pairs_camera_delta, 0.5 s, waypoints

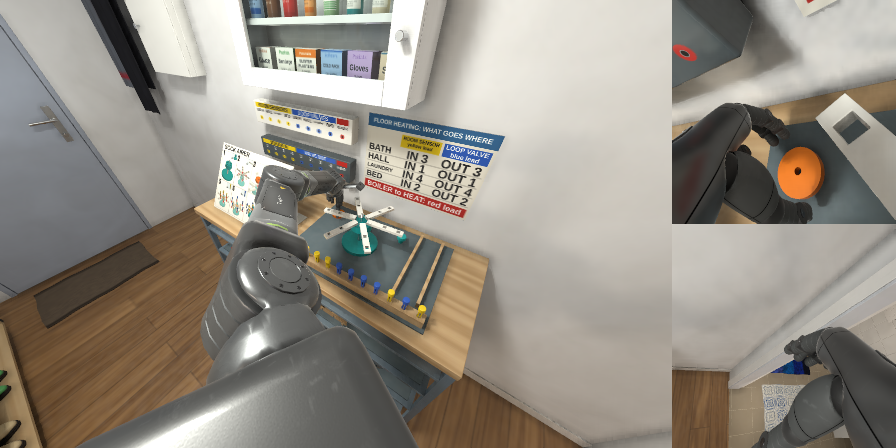R 573 29 8, -1 76 65, 90 -27 33, 96, tips 15 -12 123, 21 106 124, 4 106 125, -13 107 122, -28 104 102. L 11 -68 992, 0 76 65, -8 64 -76, 72, tips 15 -3 124, 24 -90 126, 6 -90 125, -10 -40 66, -21 -39 59. Base. Head 65 40. Camera 637, 0 -76 -65

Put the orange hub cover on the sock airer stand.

R: position x=+0 y=+0 z=+0 | L: position x=+1 y=+16 z=+13 thumb thumb_x=+0 thumb_y=+0 thumb_z=+0 index index_x=+0 index_y=+0 index_z=+0 middle middle_x=+0 middle_y=+0 middle_z=+0 ring ring_x=+0 ring_y=+0 ring_z=+0 little little_x=+0 little_y=+0 little_z=-1 | base forward=+0 left=+0 turn_left=+0.0
